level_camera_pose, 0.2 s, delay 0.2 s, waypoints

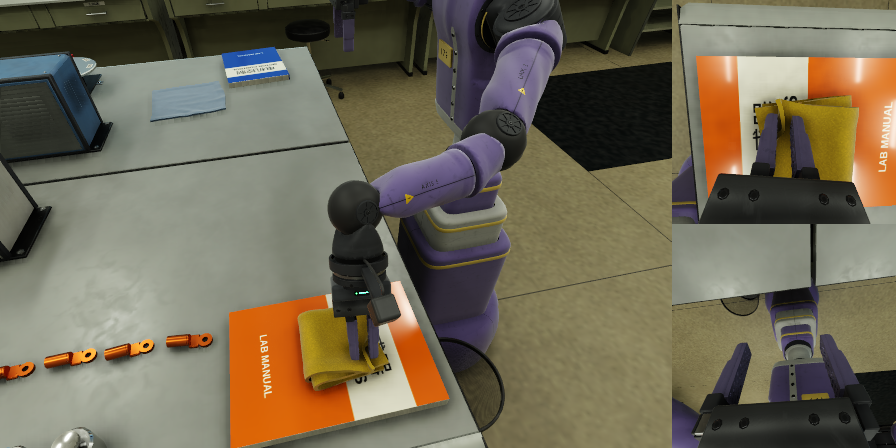R 7 234 750, 0 100 0, -20 0 98, 68. L 22 448 255, 5 87 -49, -100 0 -9, 13. Camera 495, -2 68 73, 100 3 0
R502559437500600500480500598068 L506612314505587451400500491013

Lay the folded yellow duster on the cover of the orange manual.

R502559438500600500480500598068 L505612314504587452400500491017
